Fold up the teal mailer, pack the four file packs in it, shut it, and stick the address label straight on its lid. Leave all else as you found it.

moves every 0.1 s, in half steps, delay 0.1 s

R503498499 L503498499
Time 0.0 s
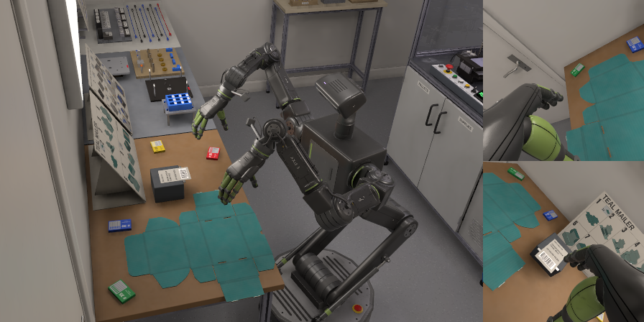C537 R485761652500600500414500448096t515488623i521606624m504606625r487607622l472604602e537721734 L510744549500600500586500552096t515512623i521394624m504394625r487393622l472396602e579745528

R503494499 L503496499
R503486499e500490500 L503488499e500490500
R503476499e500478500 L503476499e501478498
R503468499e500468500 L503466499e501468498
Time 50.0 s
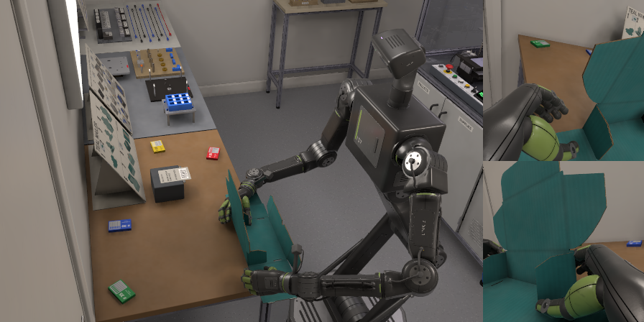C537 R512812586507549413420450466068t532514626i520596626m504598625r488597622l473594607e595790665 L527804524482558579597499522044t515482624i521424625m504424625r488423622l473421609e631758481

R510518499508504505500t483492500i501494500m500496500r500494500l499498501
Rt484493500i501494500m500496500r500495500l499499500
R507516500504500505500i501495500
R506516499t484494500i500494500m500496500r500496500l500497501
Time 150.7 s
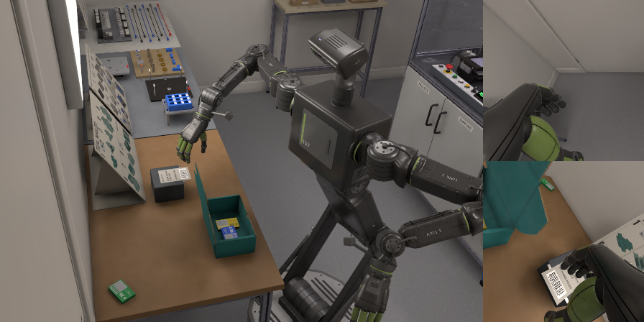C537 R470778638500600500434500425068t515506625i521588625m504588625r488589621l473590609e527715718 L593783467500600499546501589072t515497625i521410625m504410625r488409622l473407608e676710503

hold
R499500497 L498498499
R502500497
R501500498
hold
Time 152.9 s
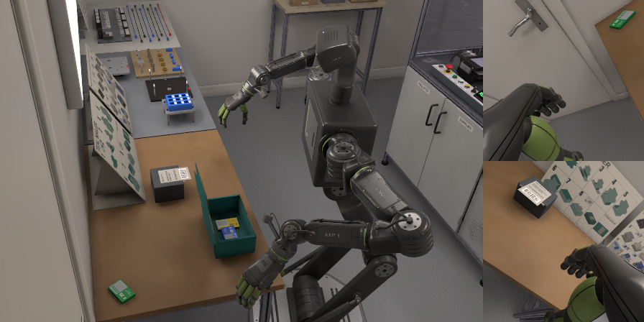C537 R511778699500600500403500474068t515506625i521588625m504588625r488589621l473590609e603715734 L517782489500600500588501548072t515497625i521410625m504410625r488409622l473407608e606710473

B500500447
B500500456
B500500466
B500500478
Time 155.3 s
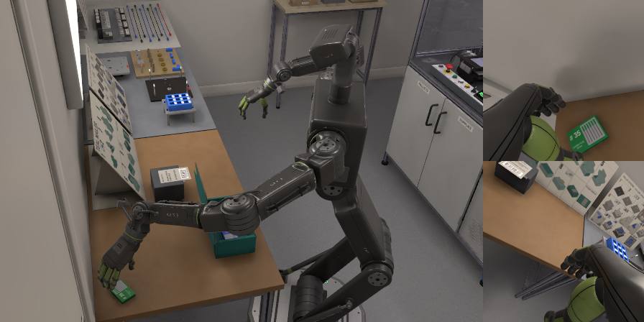C537 R526778711500600500401500489068t515506625i521588625m504588625r488589621l473590609e623715731 L422794508501600500573499568072t515497625i521410625m504410625r488409622l473407608e512725501

hold
hold
hold
hold
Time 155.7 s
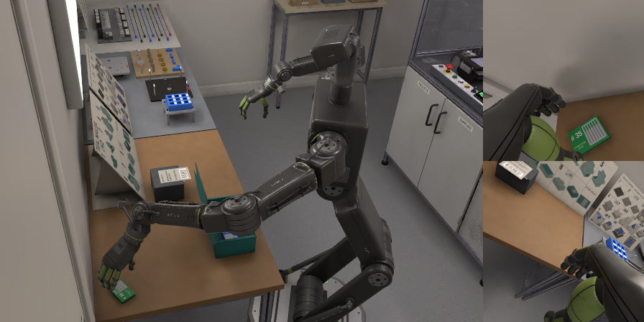C537 R527778711500600500401500489068t515506625i521588625m504588625r488589621l473590609e623715731 L423795508500600500573500568072t515497625i521410625m504410625r488409622l473407608e512725501

L503498502
hold
hold
hold
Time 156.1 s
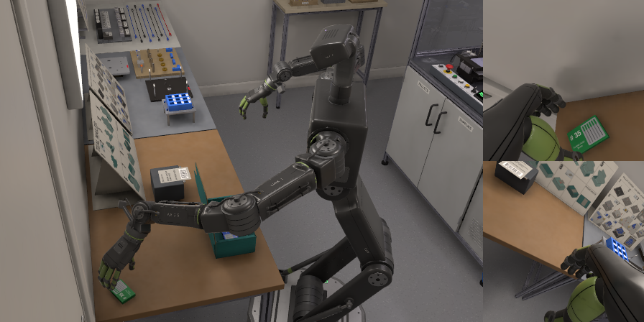C537 R527778711500600500401500489068t515506625i521588625m504588625r488589621l473590609e623715731 L423795508500600500573500568072t515497625i521410625m504410625r488409622l473407608e512725501

hold
L502526501500496500500
L502554501500494500500i500501500r500502500l500502501
L503568502500496500500t500494500i500504500m500502500
L503564499t500496500i500506500m500505500r500504500l500504501
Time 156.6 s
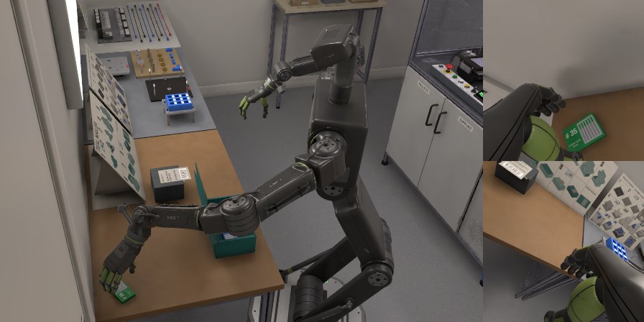C537 R527778711500600500401500489068t515506625i521588625m504588625r488589621l473590609e623715731 L423803508500600500571500570072t515497625i521410625m504410625r488410622l473408608e510730504

L503548499499498502500t500496500r500504500l500504501
L501526498t500498500m500501500r500504500
L502510497t501489500i500506500m500502500
Lt500497500i500503500
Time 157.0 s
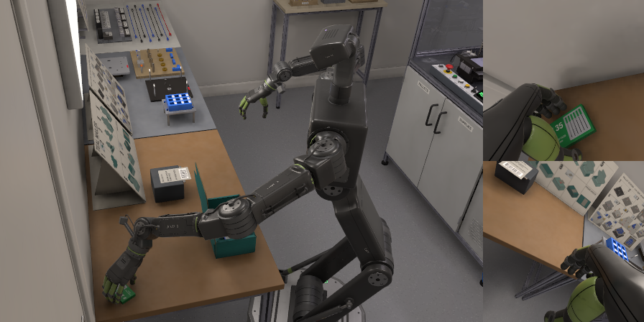C537 R527778711500600500401500489068t515506625i521588625m504588625r488589621l473590609e623715731 L423812508500600500570500571062t515492625i521415625m504414625r488414622l473413609e510734507

L502498501t500490499i500506500m500505499
Lt500497500i500505500m500506500r500506500l500505500
Lt500492500i500505500m500512500r500512500l500511500
Lt500497500i500505500r500512500l500510500
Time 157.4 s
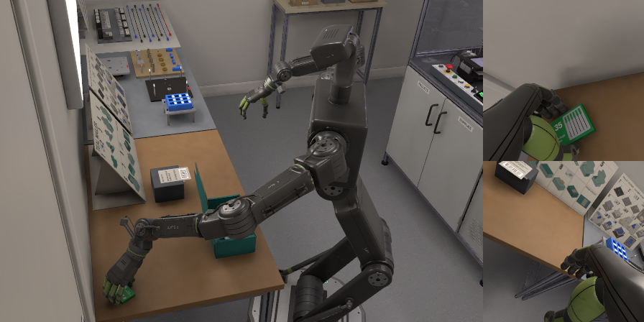C537 R527778711500600500401500489068t515506625i521588625m504588625r488589621l473590609e623715731 L423812508500600500570500571048t515483624i521422625m504419625r488418622l473416610e510734507

Li500502500m500498500r500505500l500505499
Lt500488497i500505499m500497499
Lt501478496i500508499m500499499
Lt501479495i500510498m500503499r500503499
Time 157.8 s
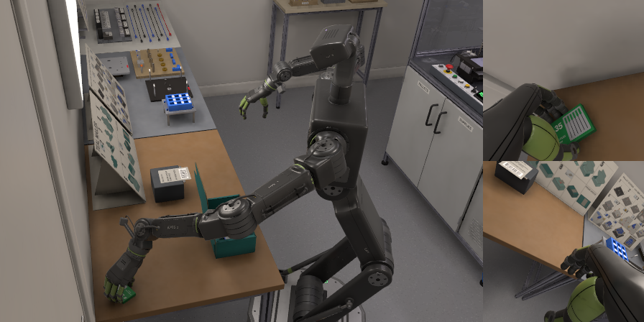C537 R527778711500600500401500489068t515506625i521588625m504588625r488589621l473590609e623715731 L423812508500600500570500571045t516482624i521423625m504421625r488424622l473424609e510734507

Lt501480496i500513498m500505499l500502500
L501496498t500480496i500515498m500506500l500503500
L501486498
L499468497
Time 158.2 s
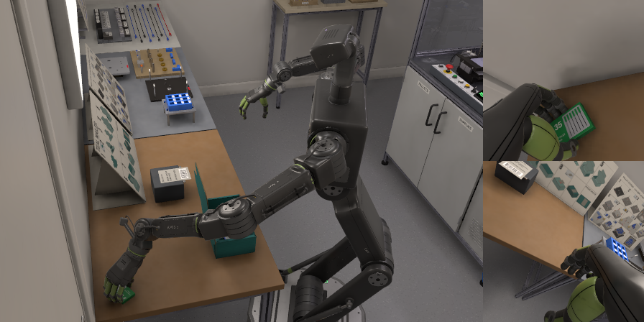C537 R527778711500600500401500489068t515506625i521588625m504588625r488589621l473590609e623715731 L423812508500600500570500571043t516480624i521423625m504423625r488424622l473426609e510733507

L498436499e500464486
L498416499
L498438499
L503480499501500498500
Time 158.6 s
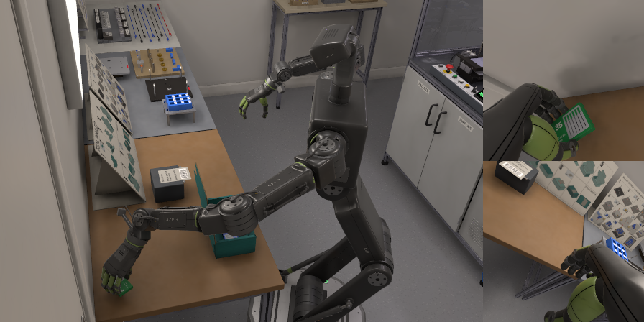C537 R527778711500600500401500489068t515506625i521588625m504588625r488589621l473590609e623715731 L422798508499600500570501571043t515480624i521423626m504422626r488426621l473426609e511726503

hold
hold
L501498498
B495499508
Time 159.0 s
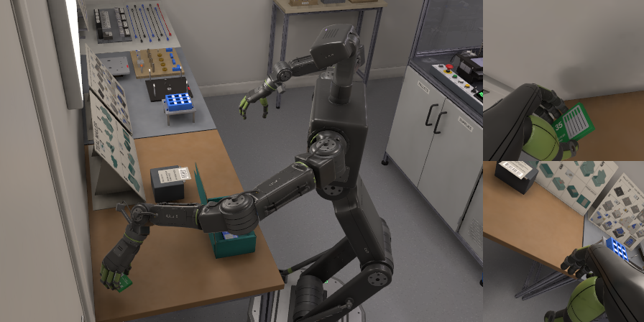C537 R526778711500600500401500489068t515506625i521588625m504588625r488589621l473590609e623715731 L422798508500600500570500571043t515480624i521423626m504422626r488426621l473426609e510726503

B485497522
B475495537
B466493550
Lt502479495m500506498 B460492560
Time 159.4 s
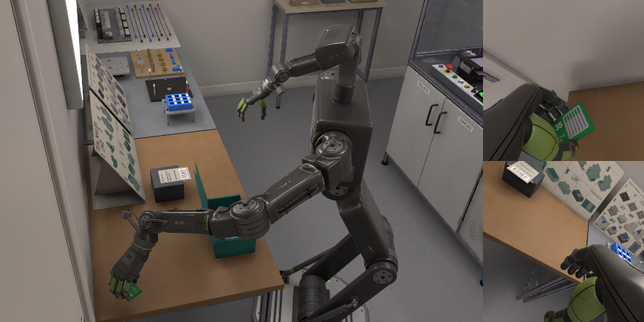C537 R525778706500600500402500481068t515506625i521588625m504588625r488589621l473590609e621715734 L438798495500600500564500577043t515480624i521423626m504422626r488426621l473426609e532726495

B456490567
B455489569
B456490568
B459491563
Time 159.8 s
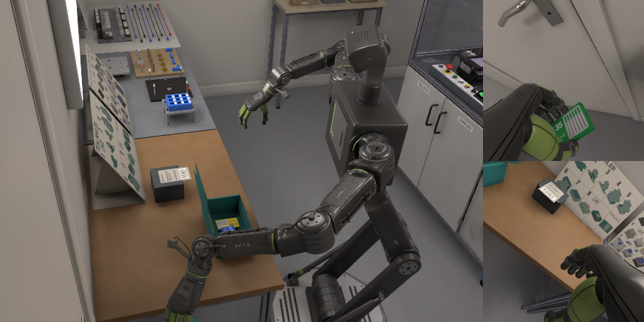C537 R526778692500600500408500462068t515506625i521588625m504588625r488589621l473590609e612715739 L484798468500600500547500588042t515480624i521423626m504422625r488426621l473426609e575726488

B465492554
B473494540
B482496527
B493499512
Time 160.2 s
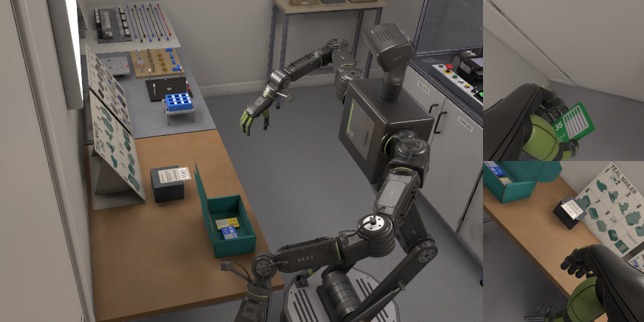C537 R529778683500600500414500448068t515506625i521588625m504588625r488589621l473590609e606715742 L520797455499600500534500594042t515480624i521423626m504422625r488427621l473426609e603726488

hold
hold
hold
hold
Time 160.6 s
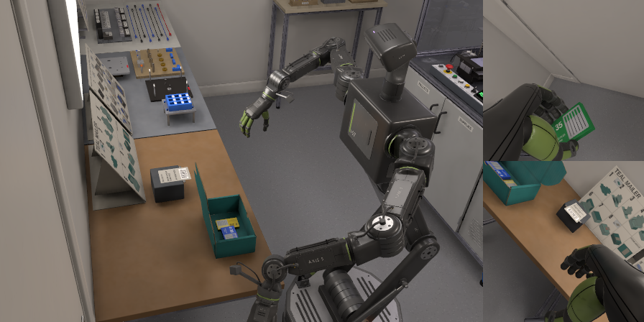C537 R527778681500600500415500447068t515506625i521588625m504588625r488589621l473590609e606715742 L521798454500600500533500594042t515480624i521423626m504422625r488427621l473426609e603726488

hold
hold
hold
hold
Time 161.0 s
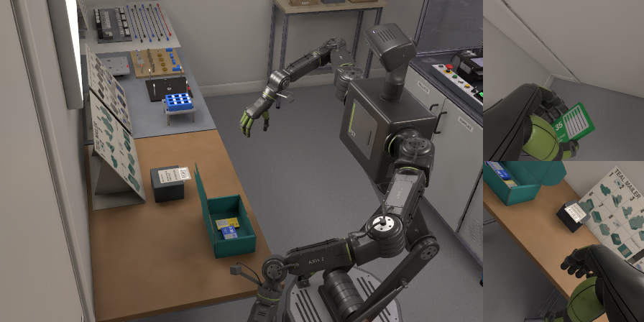C537 R528778682500600500415500447068t515506625i521588625m504588625r488589621l473590609e606715742 L522797454500600500533500595042t515480624i521423626m504422625r488427621l473426609e603726487

hold
L504488534500514500500
L509478568500530500500
L513474580500536500500
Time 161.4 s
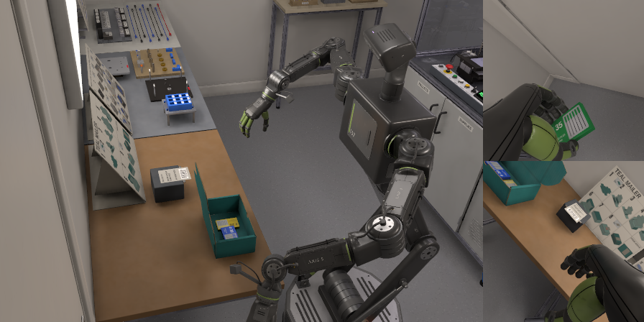C537 R528778682500600500415500447068t515506625i521588625m504588625r488589621l473590609e606715742 L522796459500600500540500592042t515480624i521423626m504422625r488427621l473426609e607725485

L511476583500536500500
L508476584500534500500
L506478583500534500500t503479495i499514497m501506498r500500501e517486492
L504480586501536498500e510486495
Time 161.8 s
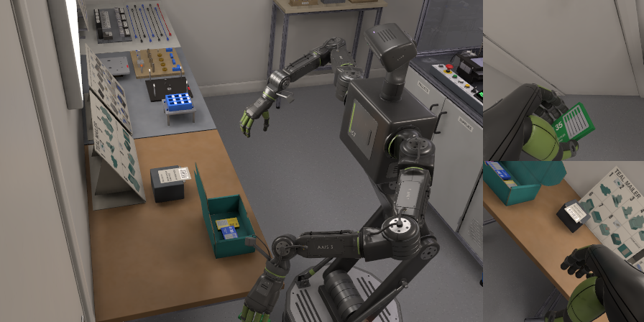C537 R528778682500600500415500447068t515506625i521588625m504588625r488589621l473590609e606715742 L524791477500600499563501578042t515480624i521423626m504422625r488427621l473426609e613722483

L504482590503536499500e504492498
L501488594502534501500e494494501
L498496599500532500500r500501500
L494498601501530498500
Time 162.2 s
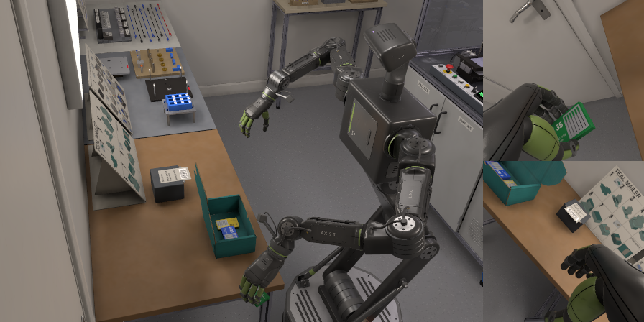C537 R528778682500600500415500447068t515506625i521588625m504588625r488589621l473590609e606715742 L524789497500600500581500558042t516480624i521423625m505423625r488427622l473426609e612721483

L493498600501528498500
L491498599500526500500
L489500598502524501500e458506521
L486498596502522501500e453502525
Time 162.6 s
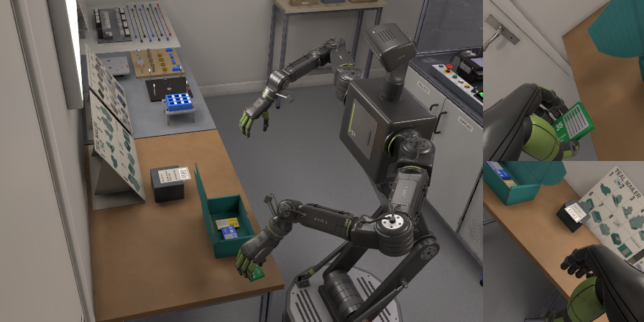C537 R528778682500600500415500447068t515506625i521588625m504588625r488589621l473590609e606715742 L521789520500600499592500540042t516480624i521423625m505423625r488427622l473426609e604723486

L481496595502520501500e447502530
L476500596500516500500
L471504596500510500500
L471504596
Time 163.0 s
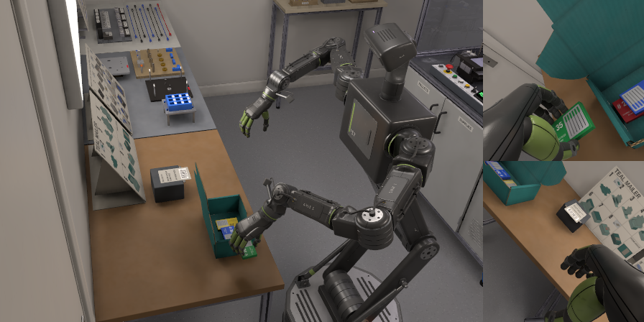C537 R528778682500600500415500447068t515506625i521588625m504588625r488589621l473590609e606715742 L516789541500600500596500527042t516480624i521423625m505423625r488427622l473426609e591725495

L473504594e434510562
L472502591e434504569
L471508586t500479495
L472540558
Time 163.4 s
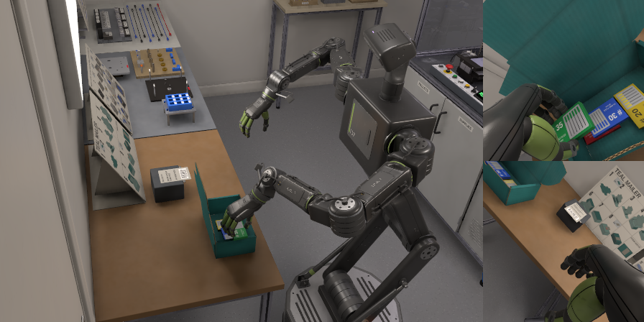C537 R528778682500600500415500447068t515506625i521588625m504588625r488589621l473590609e606715742 L509790562500600500596500526042t516480624i521423625m505423625r488427622l473426609e577727509

L477572528
L492566509
L504544500
L507526497
